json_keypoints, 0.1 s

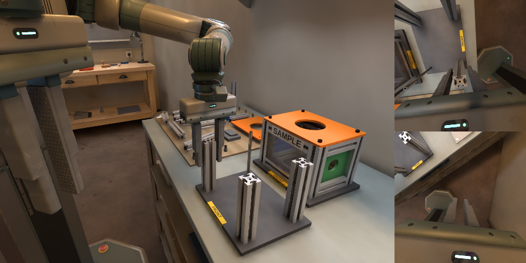R 467 -281 272, 0 0 -100, 0 -100 0, 20. L 527 78 113, 0 0 -100, -75 -66 0, 46. Base. Camera 671 -416 422, -30 86 -41, 95 32 -3
{"right": {"points": [466.9, -280.9, 392.4, 466.9, -261.0, 272.4, 466.9, -300.8, 272.4]}, "left": {"points": [527.9, 78.1, 233.3, 502.8, 56.6, 113.4, 552.0, 100.3, 113.2]}, "base": [0.0, 0.0, 0.000]}

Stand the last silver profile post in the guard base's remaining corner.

{"right": {"points": [466.5, -280.8, 392.7, 466.5, -260.9, 272.7, 466.6, -300.7, 272.7]}, "left": {"points": [526.9, 78.9, 280.4, 502.1, 57.0, 160.5, 551.2, 100.7, 160.4]}, "base": [0.2, 0.1, 0.001]}
